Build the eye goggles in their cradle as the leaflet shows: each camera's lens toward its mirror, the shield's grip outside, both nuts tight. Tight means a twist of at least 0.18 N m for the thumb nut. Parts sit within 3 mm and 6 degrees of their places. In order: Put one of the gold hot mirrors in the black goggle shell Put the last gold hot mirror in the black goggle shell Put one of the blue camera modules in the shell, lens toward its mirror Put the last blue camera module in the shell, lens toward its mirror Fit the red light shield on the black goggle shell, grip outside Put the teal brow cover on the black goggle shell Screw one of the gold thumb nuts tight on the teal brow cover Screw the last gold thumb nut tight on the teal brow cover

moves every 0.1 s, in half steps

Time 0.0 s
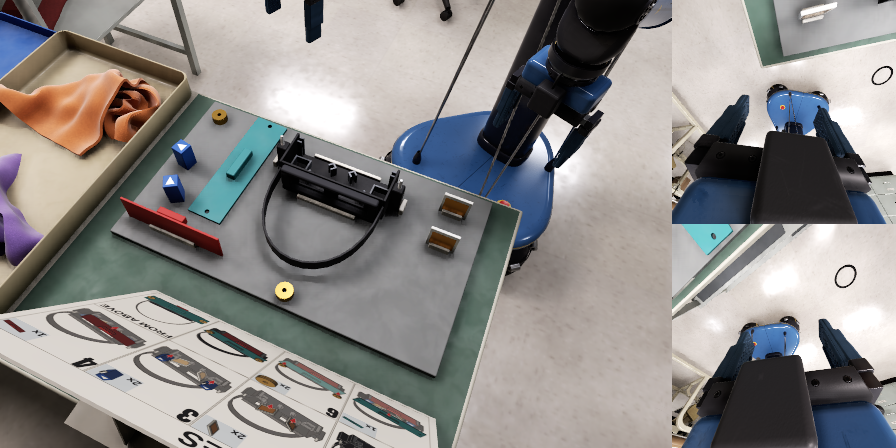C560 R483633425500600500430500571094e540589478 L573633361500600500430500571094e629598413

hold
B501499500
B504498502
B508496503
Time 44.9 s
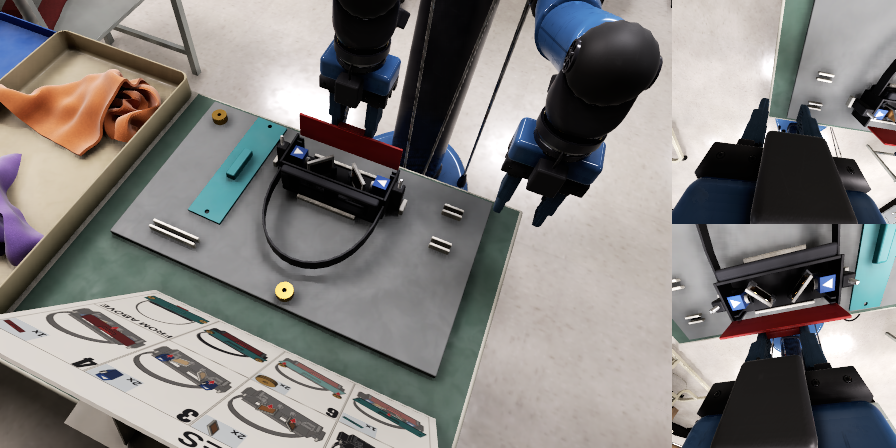C560 R509635367500600500409500541043e500599444 L563633330498600494408501540042e585603405

R494498499500498500500
R494504499
R498512501
R501516502
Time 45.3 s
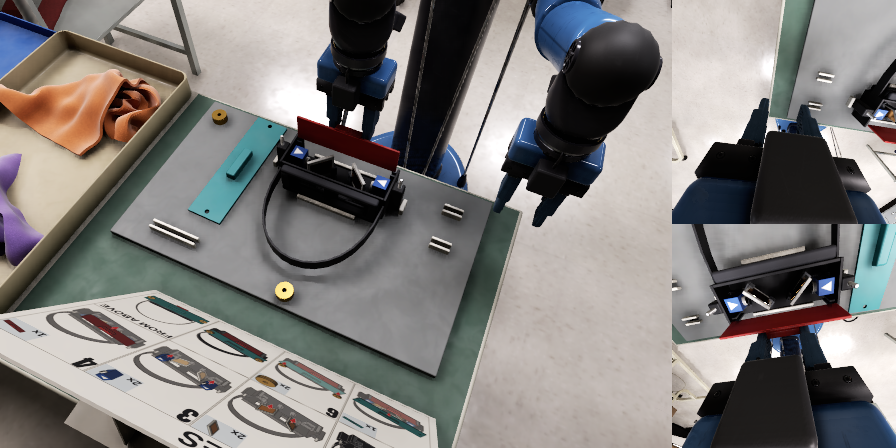C560 R508637367500600500408500540043e500599444 L563633330498600494408501540042e585603405

R502516499
R500514500
R500512500
hold
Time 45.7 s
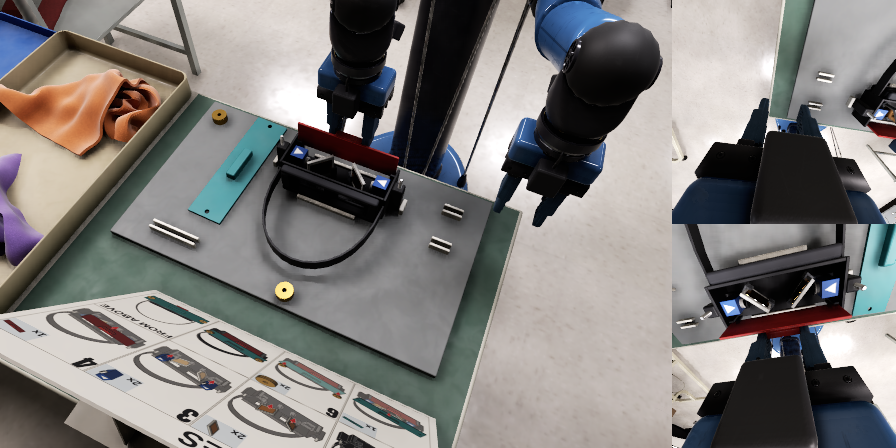C560 R508640367500600500408500540043e500599445 L563633330498600494408501540042e585603405

hold
hold
R500510500
R500520500
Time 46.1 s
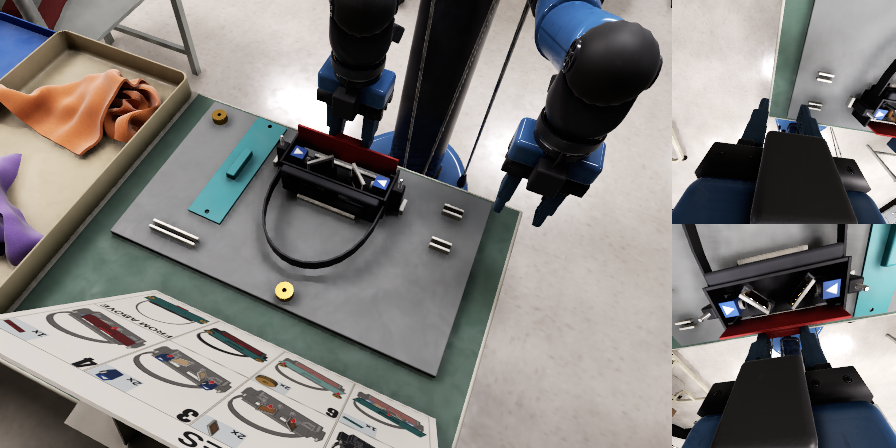C560 R508642367500600500408500540043e500599445 L563633330498600494408501540042e585603405

R500528500
R500530500
R500522500
R500514500500500500515
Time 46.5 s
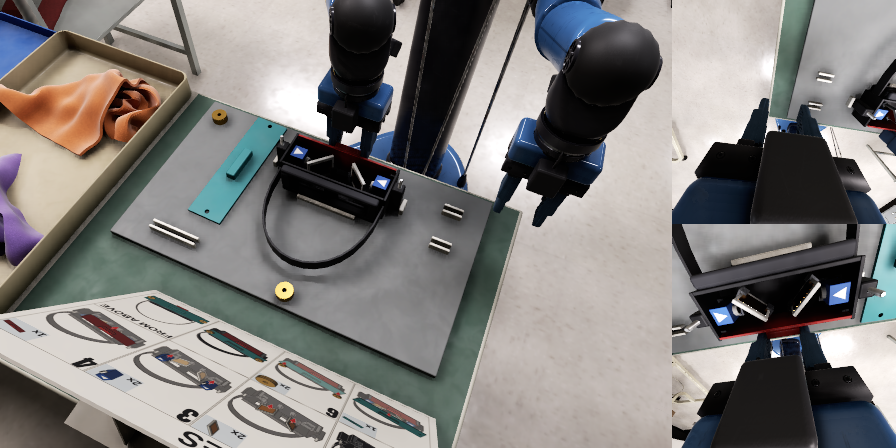C560 R508647367500600500408500540043e500599446 L563633330498600494408501540042e585603405

R500508500500500500513
hold
hold
R498496501
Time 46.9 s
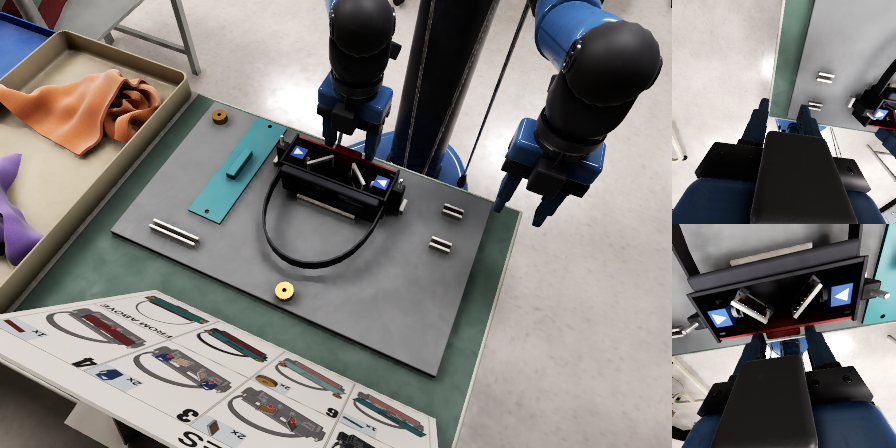C560 R508648367500600500408500540057e500599446 L563633330498600494408501540042e585603405

R498482501
R498466501500498500500
R489450499500488500500
R478444497500476500500
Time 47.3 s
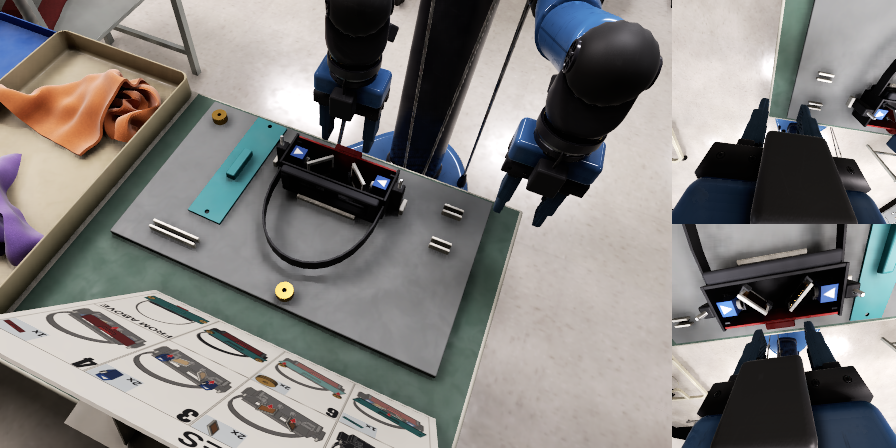C560 R507641367500600500407500536056e500599445 L563633330498600494408501540042e585603405

R470456498500470500500
R464474500500466500522
R463488499500464500500
R463496499501464502500
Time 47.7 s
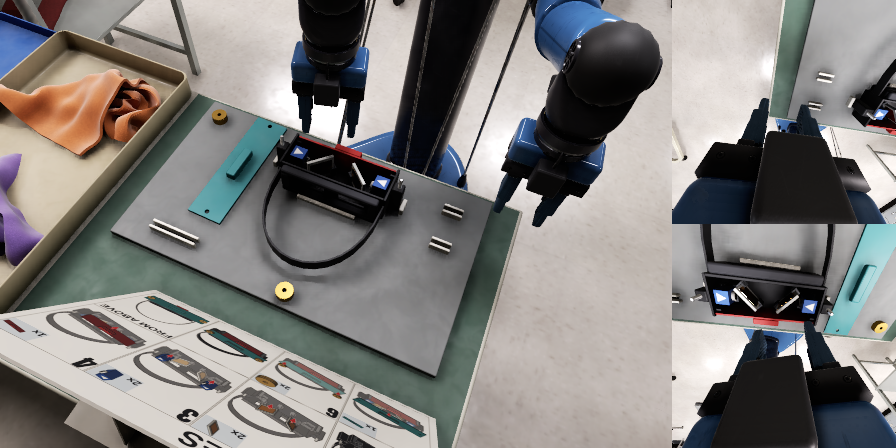C560 R498634366500600499400500508056e498599443 L563633330498600494408501540042e585603405

R463500499501464502500
R465504497500464500500
R465506497500464500500
R463506499500464500500
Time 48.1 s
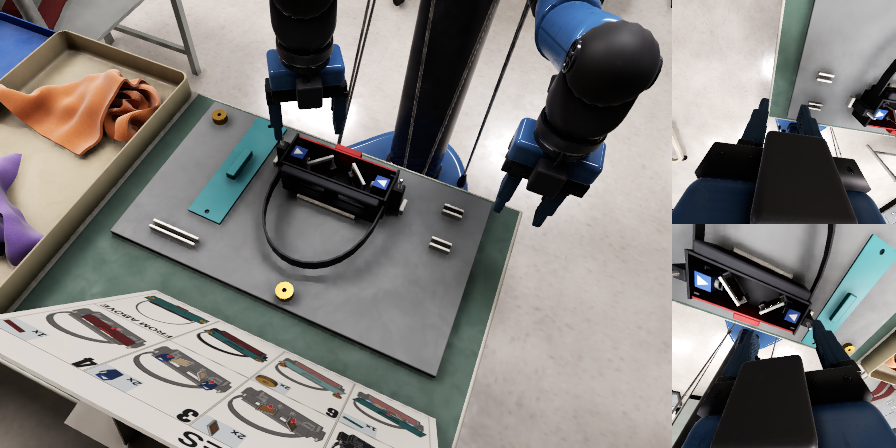C560 R490635366500600500402500480078e496598443 L563633330498600494408501540042e585603405

R463506499500464500500
R463506499501464502500
R463504499501466502500
R463504499500466500500
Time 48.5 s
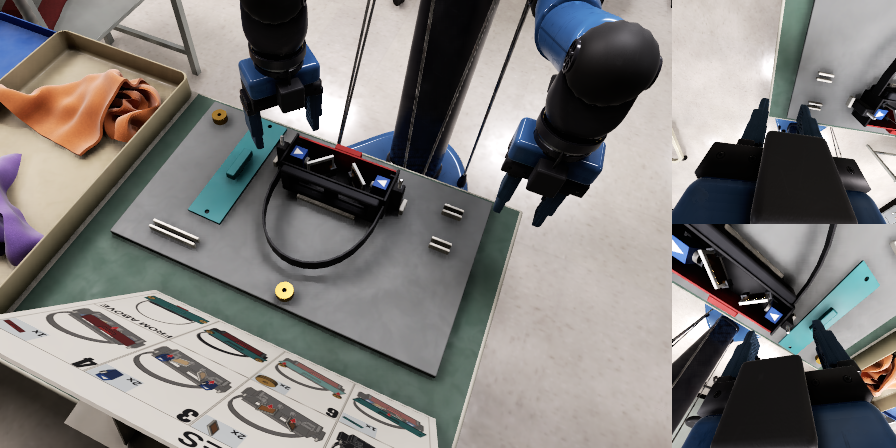C560 R482636365500600500411500454078e493598442 L563633330498600494408501540042e585603405

R465506497498464501500
R465506497498464501500
R464506500500464500500
R464508500500464500500
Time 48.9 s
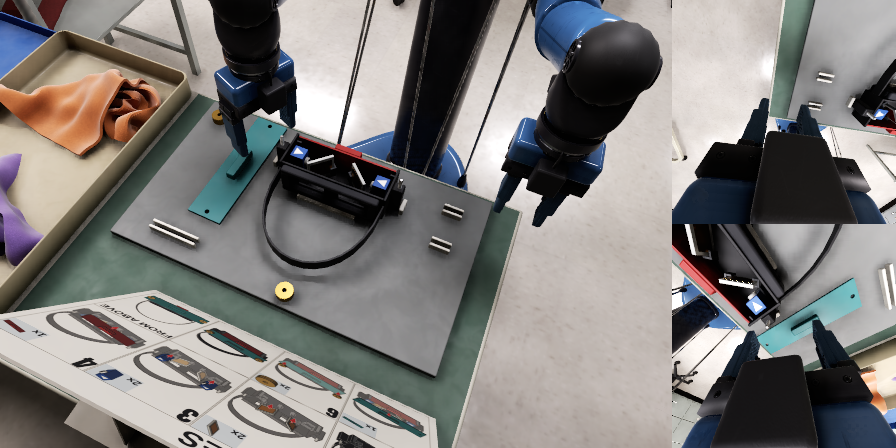C560 R474638365500600500427500431078e491598441 L563633330498600494408501540042e585603405

R463510499500464500500
R465512497500464500500
R468516498500468500500
R470518498498472501500
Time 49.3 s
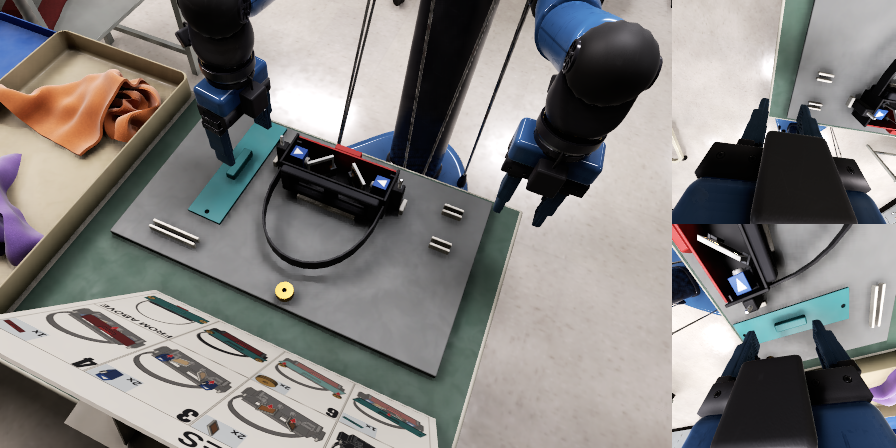C560 R467641364501600500445500416078e488597440 L563633330498600494408501540042e585603405

R474522500498476501500
R483528501501482502500
R490524500501490502500
R497518500
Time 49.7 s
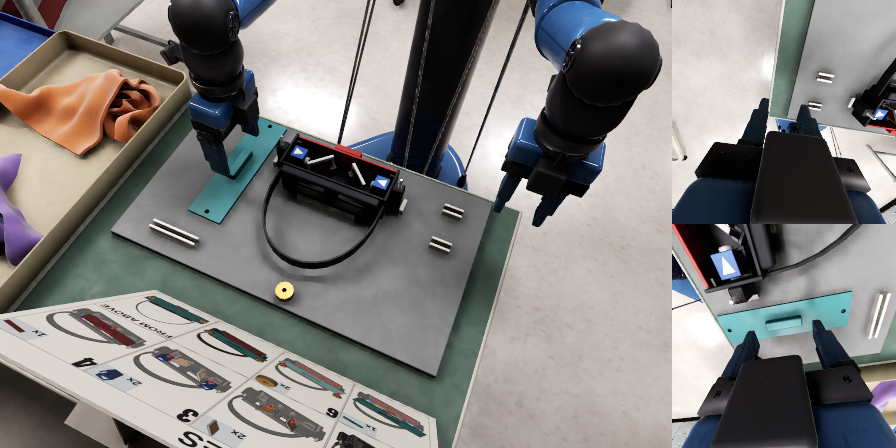C560 R463646364500600500458500409078e487597440 L563633330498600494408501540042e585603405

R500510500
hold
hold
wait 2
R501510502
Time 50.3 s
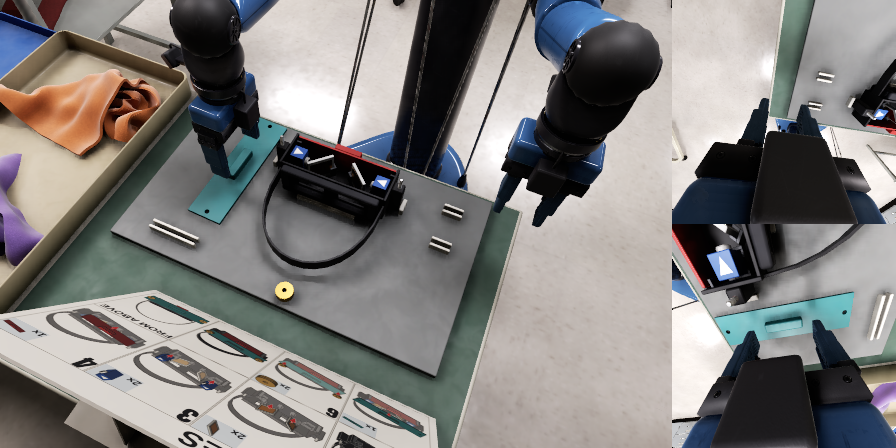C560 R463647364500600500458500409078e487597440 L563633330498600494408501540042e585603405

R501520502
R501526502499500498500
R500528500
R500522500
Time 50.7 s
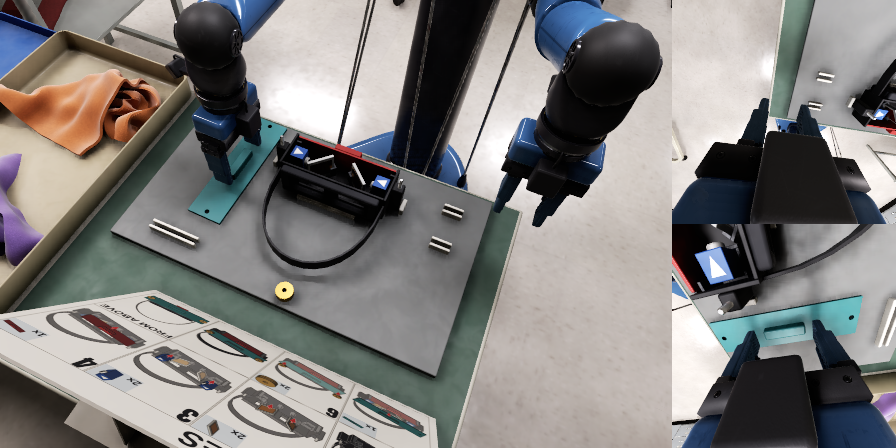C560 R463653364500600500458500409078e487597441 L563633330498600494408501540042e585603405

R500514500
hold
hold
R500498500500500500470
hold
